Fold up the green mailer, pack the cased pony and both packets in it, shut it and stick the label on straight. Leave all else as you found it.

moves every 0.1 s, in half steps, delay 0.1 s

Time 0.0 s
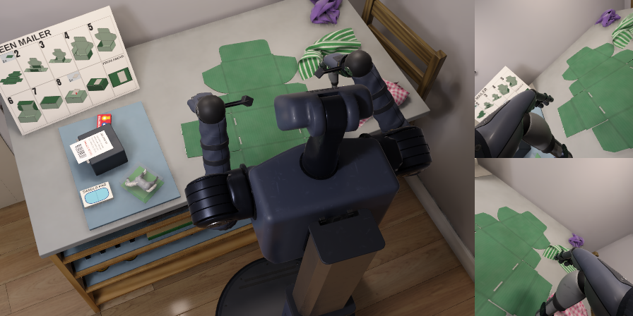C559 R572830514500600500471500596096t515488623i521606624m504606625r487607622l472604602e626832450 L482826474500600500529500404096t515512623i521394624m504394625r487393622l472396602e493843407

hold
Rt507504501i500503499m500501500
Rt537526501i501509496m500509499r500504499
Rt558557487i503525486m500522495r499513495l497504497
Rt550582467i505530479m500539483r497528485l494509493
Rt510588453i505528478m500535479r496531480l490516486
Rt485561464i503516485r496521484l491516485
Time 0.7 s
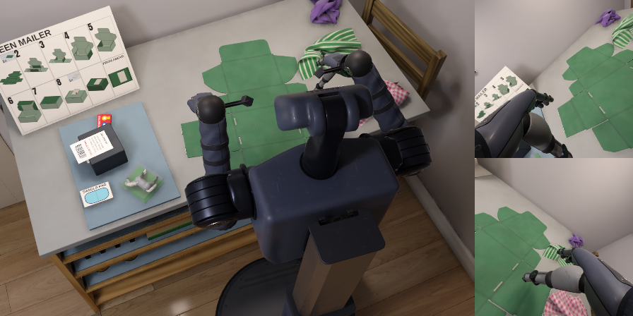C559 R572830514500600500471500596074t575540612i524627613m504630620r486621616l470606601e626832450 L482826474500600500529500404096t515512623i521394624m504394625r487393622l472396602e493843407

Ri501505495m501509491l494508492
Rt489509496i500501499m501501499r499502498
Rt494498506i501490509m500477516r500489509l499499501
Rt491489513i502484513m500419519r503442521l503475513
Rt483483516i502473518m501394480r507402494l512434505
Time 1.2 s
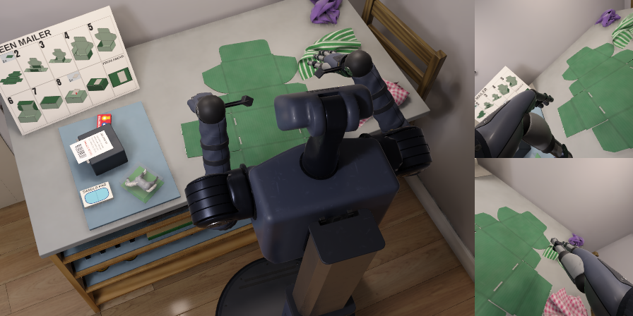C559 R572830514500600500471500596030t560601577i527641600m505651604r483642600l461618591e626832450 L482826474500600500529500404096t515512623i521394624m504394625r487393622l472396602e493843407

Rt477484511m501419443r507413451l516423471
Rt482489505i501487507r505456440l510449452
Rt492493502i500494503l507485462
Rt498497499m500501493
Rt500497501r500500496l501501495
